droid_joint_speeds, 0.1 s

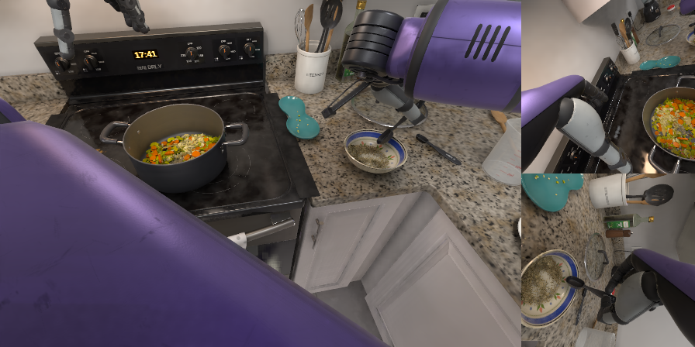R joints 103 -2 -97 86 -137 95 -140, 837 62 149, 38 -63 -68, 86 51 0, 0, tips 30 62 196, 31 99 198, 11 79 109, -17 75 98, -39 73 89. L joints 10 71 52 118 83 -115 13, 462 750 313, 0 0 -100, -100 0 0, 168, tips 26 19 216, 37 -182 218, 7 -183 219, -22 -184 213, -49 -181 180. Torso joints 428. Camera 120 46 545, 56 40 -73, 57 -82 -1

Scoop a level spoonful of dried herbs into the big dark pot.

[-0.01, -0.01, -0.01, -0.02, 0.00, -0.01, 0.00, 1.00, 0.000, 0.000, 0.000, 0.000, 0.000, 0.000, 0.000, 0.000, 0.000, 0.000, 0.000, 0.000, 0.000, 0.000, 0.000, 0.00, 0.00, 0.00, -0.01, 0.00, 0.00, 0.00, 0.00, 0.000, 0.000, 0.000, 0.000, 0.000, 0.000, 0.000, 0.000, 0.000, 0.000, 0.000, 0.000, 0.000, 0.000, 0.000, 0.000]
